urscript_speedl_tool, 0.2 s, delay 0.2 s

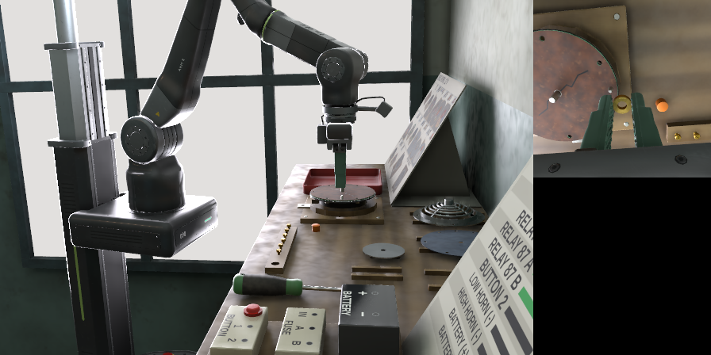R 138 288 1166, 0 100 0, -16 0 -99, 17. Base. Camera 378, -1 23 97, 100 4 0

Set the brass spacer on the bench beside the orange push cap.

speedl(in_tool([-0.003, 0.067, 0.131, 0.00, 0.00, 0.00]), a=5)
rq_move(227)
set_base([0.000, 0.000, 0.00])
